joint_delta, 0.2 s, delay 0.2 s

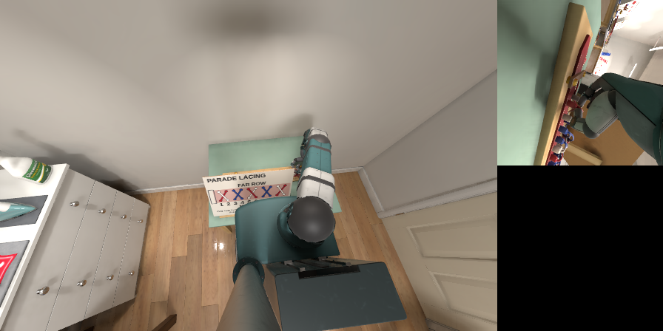R joints 27 103 37 108 108, 406 -145 45, -34 81 -47, -92 -38 0, 2, tips 17 33 106, 18 58 107, 6 42 69. Torso joints 833. Base. Head -6 63. Camera 4 167 965, 45 -4 -89, -10 -100 0

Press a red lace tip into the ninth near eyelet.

R509441568489503507t501497500i499506501m500502506 B500500500
